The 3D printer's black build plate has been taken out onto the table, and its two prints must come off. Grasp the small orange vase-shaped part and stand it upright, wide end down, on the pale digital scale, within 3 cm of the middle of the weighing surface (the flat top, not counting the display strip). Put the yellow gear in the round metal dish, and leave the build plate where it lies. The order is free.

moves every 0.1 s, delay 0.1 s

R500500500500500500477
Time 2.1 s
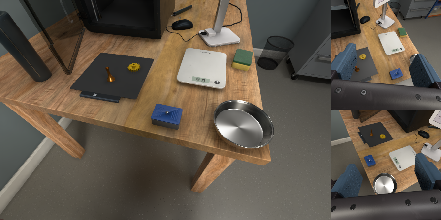C553 R553492289437542566558469575094e643534248 L465488314558535573577503437094e358505274

R497504503498501500500
R491511509496503500500
R485518515493505499500
R480523520491507499500
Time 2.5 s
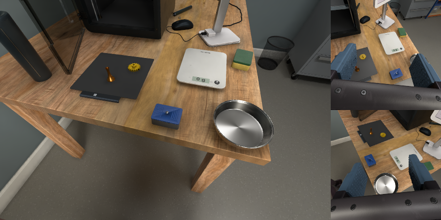C553 R550495291440545566560472575071e642533250 L465488314558535573577503437094e358505274

R477527523490509499500
R475530525489510499500
R474531526489511499500
R474531526490512499500
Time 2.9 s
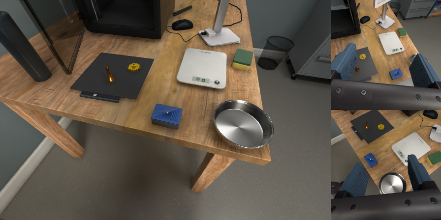C553 R540507302449556565570482569071e637530260 L465488314558535573578503437094e358505274

R474531526491513500500
R474531526493514500500
R474531527494514500500e466515532
R474530527496514501500
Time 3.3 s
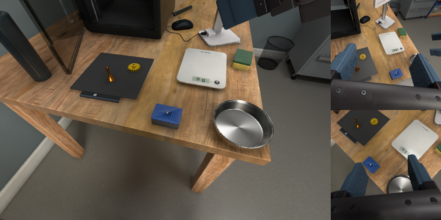C553 R529521313463564567582489556071e624532276 L465488314558535573578503437094e358505274

R474531528497515501500
R474531528499515501500
R473531528501514501500
R472531528502513501500
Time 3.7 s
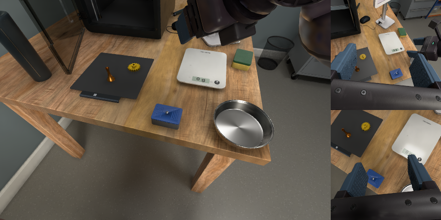C553 R518534326477566571592493537071e609539287 L465488314558535573578503437094e358505274

R472530528503511502500
R472530528504508502500
R472530528504504502500
R472530528503501502500
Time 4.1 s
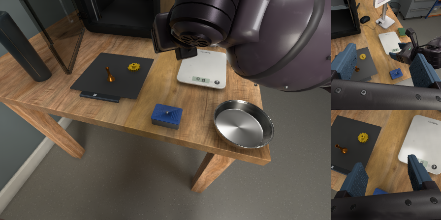C553 R506547338486562577597493523071e595546293 L465488314558535573578503437094e358505274

R472530527502499502500
R471531527502496502500
R471531526501494502500
R471530526500492502500
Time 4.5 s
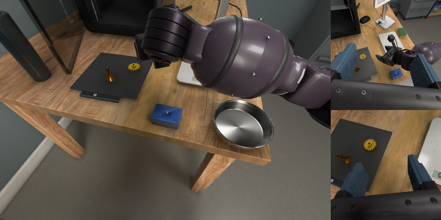C553 R493560350482560578596495526071e585553294 L465488314558535573578503437094e358505274

R471528525499491502500
R473527523498490502500
R477524520498491502500
R483518516498493502500
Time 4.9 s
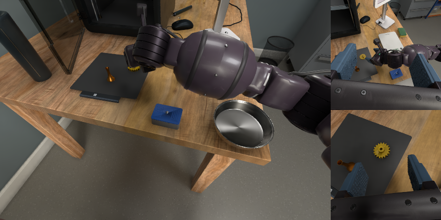C553 R481572360471561574592498539071e576556295 L465488314558535573578503437094e358505274

R489511509499495502500
R495505504
R499501501500499500500
hold
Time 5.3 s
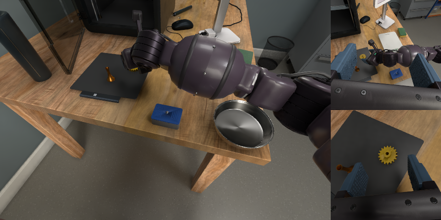C553 R477576364465561571590500544071e572558296 L465488314558535573578503437094e358505274

R501500500500500500465
R499503503
R497506508
R493510513
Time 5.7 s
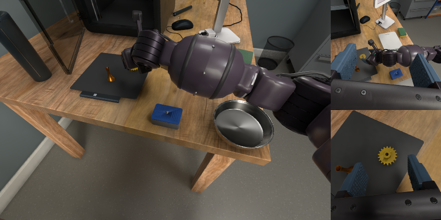C553 R477577365465561571590500544067e572558296 L465488314558535573577503437094e358505274

R491514518
R491515518
R492513516500500500492
R494510513
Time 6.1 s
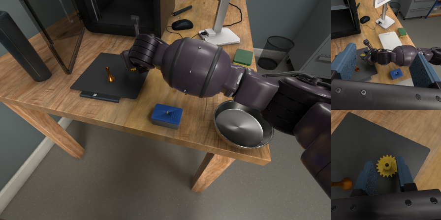C553 R473583372465562571590500544029e566558296 L465488314558535573578503437094e358505274

R495507510
R497505506
hold
R500500501
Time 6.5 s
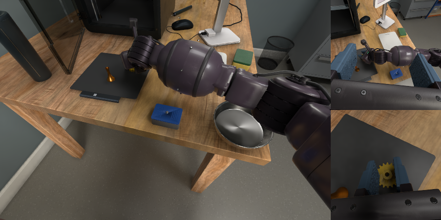C553 R472585376465562571590500544028e561558297 L465488314558535573578503437094e358505274

R500500500500500500484
R500500500
hold
hold
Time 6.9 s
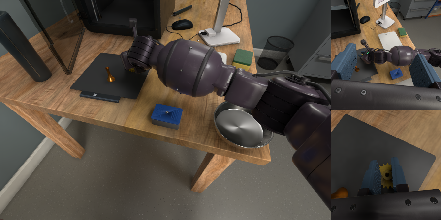C553 R472585376465562571590500544017e561558297 L465488314558535573577503437094e358505274

hold
hold
R500491500500500500493
R501481500500500500504
R503470499
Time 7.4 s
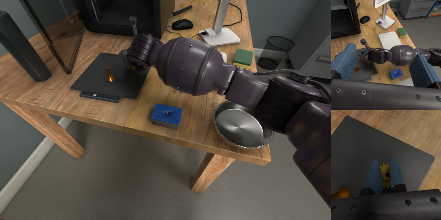C553 R472583376465562571590500544016e561558297 L465488314558535573577503437094e358505274

R505467496
R508473494e511492502
R510484492
R507493495
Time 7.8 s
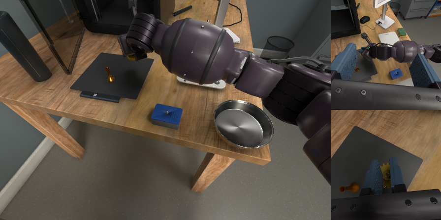C553 R474571374465562571590500544016e565552299 L465488314558535573577503437094e358505274

hold
hold
hold
R507500495
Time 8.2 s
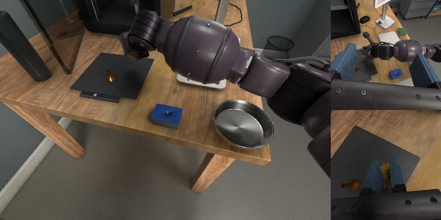C553 R475570373465562571590500544016e567552298 L465488314558535573577503437094e358505274

R515500488
R524500481
R530501476500499500500
R536500471500498500500
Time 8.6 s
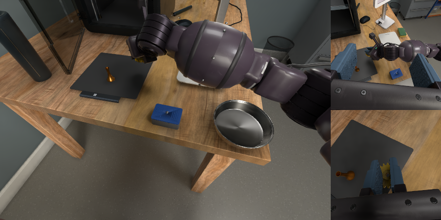C553 R483570367465561571590500544016e575554297 L465488314558535573577503437094e358505274

R539500468
R541500467499498500500
R541500467
R541500468499498500500
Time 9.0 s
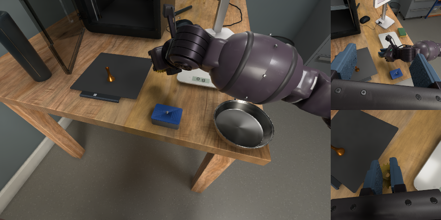C553 R500570353463561570588500547016e594556290 L465488314559535573577503437094e358505274

R540501467500498500500
R540500467500498500500
R541500467500498500500e542497467
R541500468499498500500
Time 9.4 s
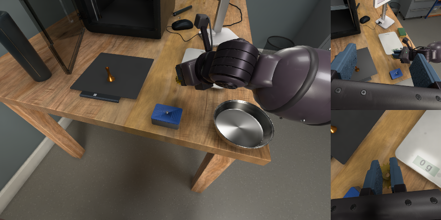C553 R517570339461561569587500549016e614555278 L465488314559535573577503437094e358505274

R541501467499498500500
R541500467500498500500
R540500467
R537500471500499500500
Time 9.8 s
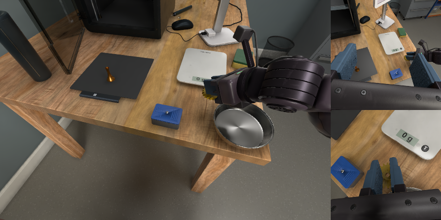C553 R535570324460561568586500551016e631551262 L465487314559535573577503437094e358505274

R532500475
R524500481500499500500
R517500487
R509500494
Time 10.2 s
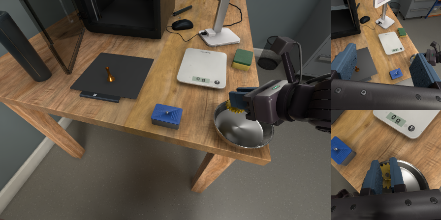C553 R547570314459561567585500552016e643542245 L465488314559535573577503437094e358505274

R503500498
hold
hold
R500509499
R500519498
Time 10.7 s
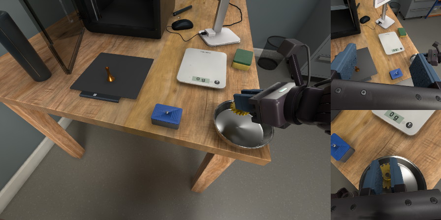C553 R549570313459561567585500552016e645540242 L465488314558535573577503437094e358505274

R501525497
R502525497
R501521498
R500515498
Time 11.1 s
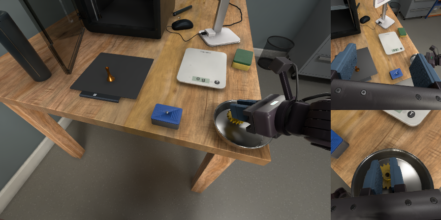C553 R549579312459561567585500552016e645545239 L465488314558535573577503437094e358505274

R500508499
hold
hold
hold
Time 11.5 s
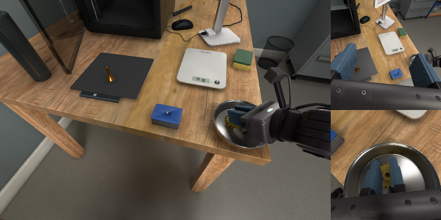C553 R549583312459561567585500552016e644548239 L465488314558535573577503437094e358505274

R500502500
R500504500
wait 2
R501504500499500500515
hold
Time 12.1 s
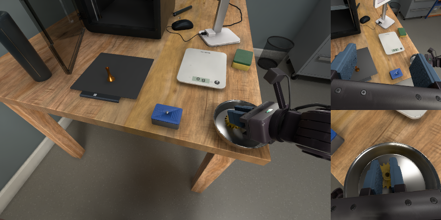C553 R549584312459561568585499552016e644548239 L465488314558535573577503437094e358505274

hold
hold
R500502500499500500540
R501495500
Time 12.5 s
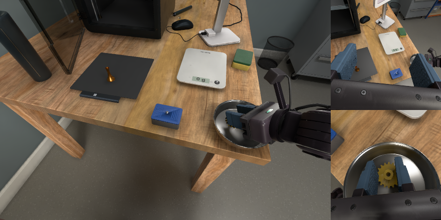C553 R549584312459561568585499553038e644548239 L465488314558535573577503437094e358505274

R502485499
R502471497
R499462496
R488462503500499500500
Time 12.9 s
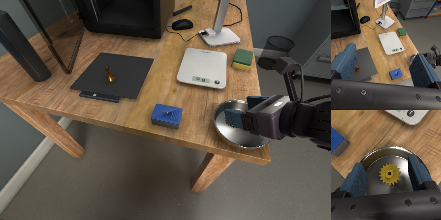C553 R550575311459561567585500552071e645543239 L465487314558535573577503437094e358505274

R475469510500497500500
R463484516501496501500
R456497520501496501500 L500500500
R452504522501496501500
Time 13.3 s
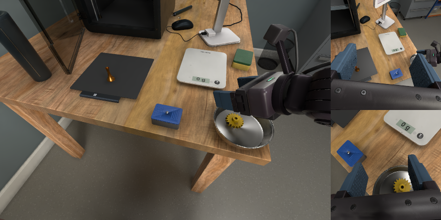C553 R538565315455561566583500556071e641541250 L465488314558535573577503437094e358505274

R452504523501496501500
R452505521501495501500
R453505521502495501500 L500500500
R453505522502495501500
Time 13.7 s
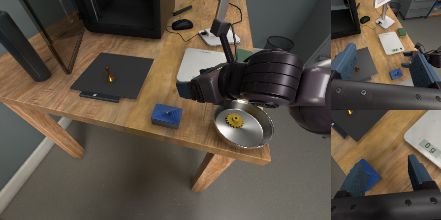C553 R517566325450559563579500562071e625551270 L465487314558535573578503437094e358505274

R453505522501495501500e459513528
R453504522501495502500
R453505522502495502500
R453505522502495501500
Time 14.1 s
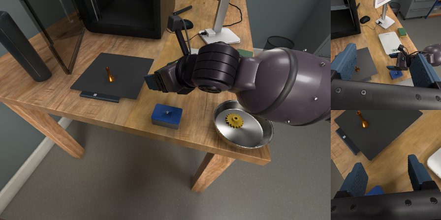C553 R496568335444557560574501568071e607557282 L465488314558535573578503437094e358505274

R453505522501495501500
R453505522501496501500
R454505522501496501500
R458504520501497501500e459501512
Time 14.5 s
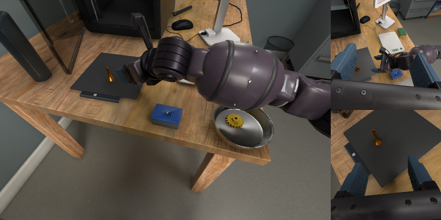C553 R473571345439556556568500573071e583557293 L465488314558535573578503437094e358505274

R464504518501498501500e464502508
R473503513
R482502510501499501500
R492501505
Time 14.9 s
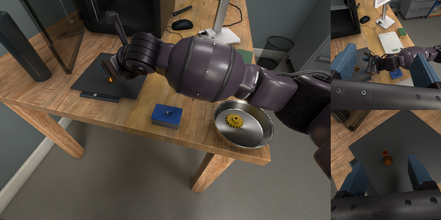C553 R461572351438555555566500575071e572557296 L465488314558535573578503437094e358505274

R498501502500500500500
hold
hold
hold
hold
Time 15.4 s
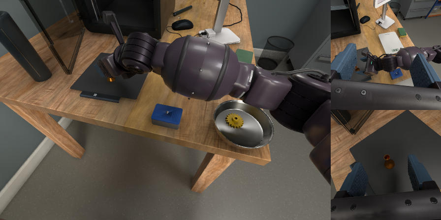C553 R459572352437555555566500575071e570556297 L465488314558535573577503437094e358505274

R501500500
hold
hold
hold
R497505503500500500468
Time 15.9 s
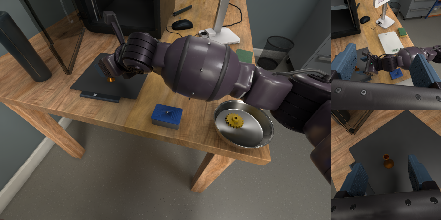C553 R460572352437555555566500575071e570557296 L465488314558535573577503437094e358505274

R493511507
R489516510
R487519513
R486518512
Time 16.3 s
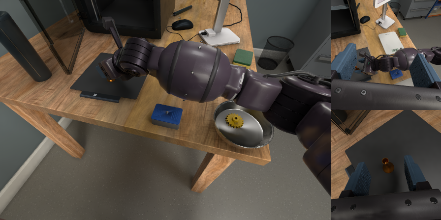C553 R456577355437555555566500575053e567558296 L465488314558535573577503437094e358505274

R488516510500500500478
R491512507
R494508505
R497504503
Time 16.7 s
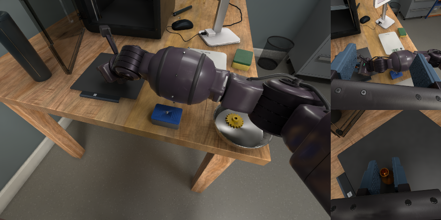C553 R451584359437555555566500575024e560559296 L465488314558535573578503437094e358505274

hold
hold
R500500500500500500485
hold
hold
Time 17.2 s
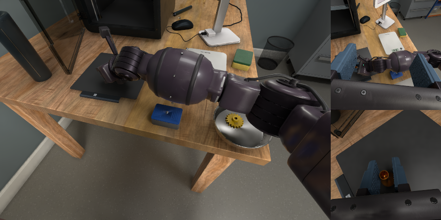C553 R451584359437555555566500575024e559559296 L465488314558535573577503437094e358505274

hold
hold
hold
hold
R500500500500500500496
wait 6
R499491500
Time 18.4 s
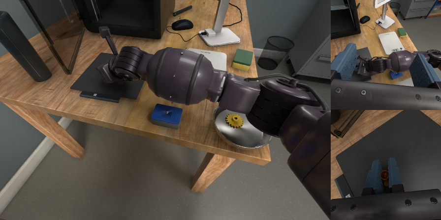C553 R451584359437555555566500575012e559559296 L465488314558535573577503437094e358505274

R500481500
R503470501
R507467502e508485506
R511473504
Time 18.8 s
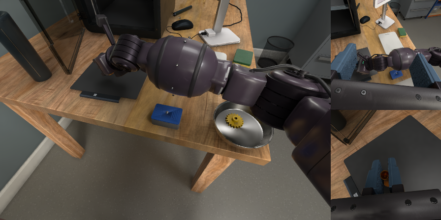C553 R452575360437555555566500575012e560555298 L465488314558535573577503437094e358505274

R512485503
R508493503
R503498501
hold
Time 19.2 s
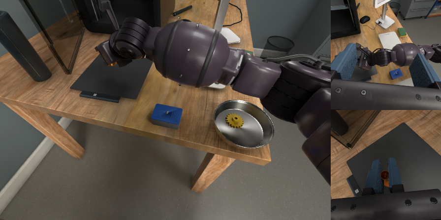C553 R456568361437555555566500575012e564551299 L465488314558535573577503437094e358505274

hold
R509500502500502500500
R519500505500503500500
R533500509500505500500
R542499511500508500500
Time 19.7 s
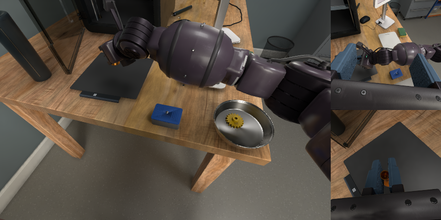C553 R460568362438555557568500573012e567551299 L465488314558535573577503437094e358505274

R549498513500511500500
R552498514500514500500
R555499515500516500500
R555499515500516500500
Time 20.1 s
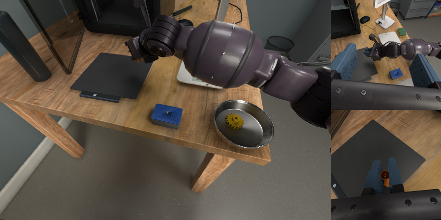C553 R480568367448555566579500562012e580553296 L465488314558535573577503437094e358505274

R555499515500516499500
R555499515500517499500
R556499515500517500500e522504488
R556499515500516500500
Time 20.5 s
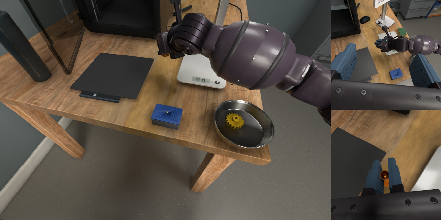C553 R504567373466555576591500541012e593553291 L465488314559535573577503437094e358505274

R555499514500515500500
R553502513500514500500
R547513512500512500500
R539523510500510499500
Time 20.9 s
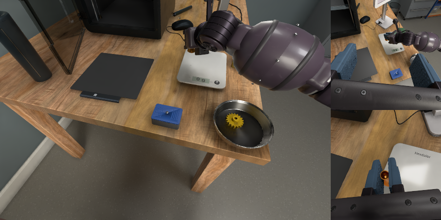C553 R528567379484555582598501519012e602554286 L465488314558535573577503437094e358505274

R523527506
R510525502500502500500
R502520500
R500515499
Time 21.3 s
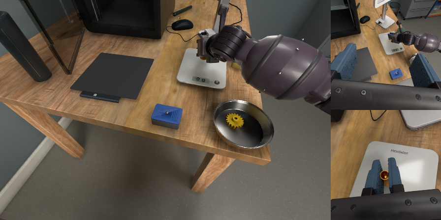C553 R539577382492555583599500510012e605558283 L465488314558535573577503437094e358505274

hold
R500503500
R500503500
hold
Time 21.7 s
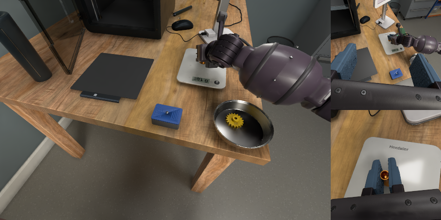C553 R539581382492554584600500510012e605560282 L465488314558535573577503437094e358505274

R500503500499500500524
hold
hold
hold
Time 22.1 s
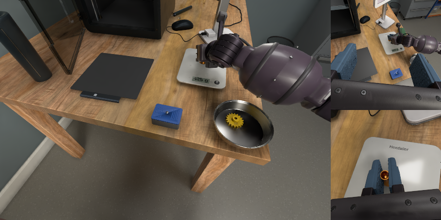C553 R539581382492554584600500510012e605560282 L465488314558535573577503437094e358505274

hold
hold
R500498499500500500540
R500493496500500500540
